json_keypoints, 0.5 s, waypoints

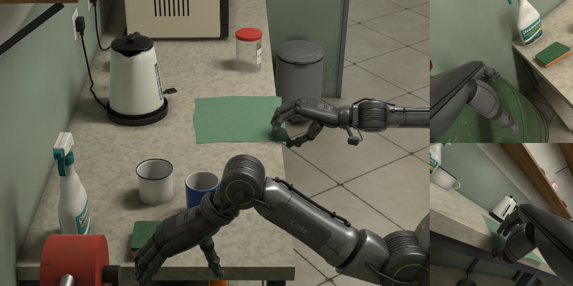R 495 -391 910, 67 -16 -72, 70 -17 69, 39, tips 18 23 148, 25 79 149, 5 81 149, -15 79 145, -33 85 130. L 729 266 1012, 0 0 -100, -100 0 0, 114, tips 18 13 147, 25 -124 148, 5 -124 149, -15 -125 145, -33 -123 122. Camera 633 1279 1932, 2 -85 -53, -100 -2 -2
{"right": {"points": [414.5, -371.5, 996.3, 474.6, -386.3, 889.4, 515.8, -396.2, 930.1], "thumb": [17.7, 23.2, 147.7], "index": [24.6, 78.6, 148.9], "middle": [5.0, 80.6, 148.9], "ring": [-14.6, 79.5, 144.7], "little": [-32.8, 84.8, 130.3]}, "left": {"points": [728.9, 266.1, 1132.4, 661.6, 266.1, 1012.5, 795.8, 266.2, 1012.2], "thumb": [17.9, 12.6, 147.0], "index": [25.1, -124.1, 148.4], "middle": [4.8, -124.5, 149.1], "ring": [-14.9, -125.2, 144.7], "little": [-33.4, -123.0, 122.4]}}

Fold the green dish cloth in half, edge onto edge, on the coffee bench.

{"right": {"points": [411.4, -370.3, 1005.3, 474.5, -385.9, 901.3, 509.7, -394.3, 936.1], "thumb": [17.8, 23.6, 147.9], "index": [24.6, 69.9, 149.1], "middle": [5.0, 70.9, 148.9], "ring": [-14.6, 71.5, 144.7], "little": [-32.9, 74.2, 130.3]}, "left": {"points": [729.1, 265.9, 1132.3, 661.9, 266.0, 1012.4, 796.1, 266.1, 1012.2]}}
